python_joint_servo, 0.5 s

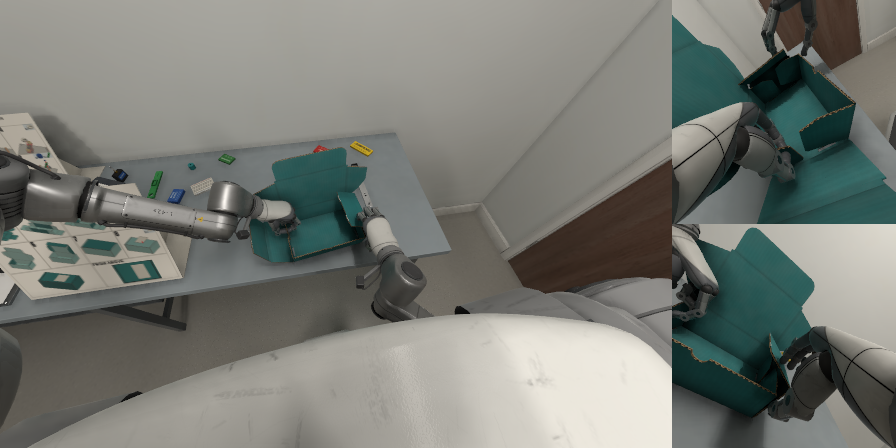R joints -18 26 -41 126 -50 -50 63, 440 -181 91, 55 -1 -84, 84 -2 55, 60, tips 12 12 134, 24 89 135, 6 89 136, -12 89 131. L joints 76 46 -115 109 37 -13 35, 523 51 41, 0 0 -100, -19 98 0, 0, tips 19 -44 121, 20 -58 122, 7 -48 68, -11 -46 60. Torso joints 818. Base. Head -13 58. Camera 119 -16 682, 52 -12 -85, -23 -97 0
right.servo_j([-0.313, 0.446, -0.712, 2.208, -0.876, -0.873, 1.104])
right.gripper.move(0.060)
right.move_thumb(0.012, 0.012, 0.134)
right.move_index(0.024, 0.089, 0.135)
right.move_middle(0.006, 0.089, 0.136)
right.move_ring(-0.012, 0.089, 0.131)
left.servo_j([1.319, 0.802, -2.014, 1.910, 0.647, -0.221, 0.619])
left.gripper.move(0.000)
left.move_thumb(0.019, -0.044, 0.121)
left.move_index(0.020, -0.058, 0.122)
left.move_middle(0.007, -0.048, 0.068)
left.move_ring(-0.011, -0.046, 0.060)
torso.move(0.818)
base.move(0.000, 0.000, 0.000)
head.move(-0.234, 1.008)

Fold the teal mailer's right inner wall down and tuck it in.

right.servo_j([-0.183, 0.465, -0.781, 2.188, -0.712, -0.915, 1.007])
right.move_index(0.025, 0.089, 0.135)
right.move_ring(-0.011, 0.090, 0.131)
left.servo_j([1.315, 0.798, -2.018, 1.902, 0.649, -0.217, 0.616])
left.move_thumb(0.021, -0.063, 0.113)
left.move_index(0.024, -0.038, 0.109)
left.move_ring(-0.011, -0.046, 0.061)
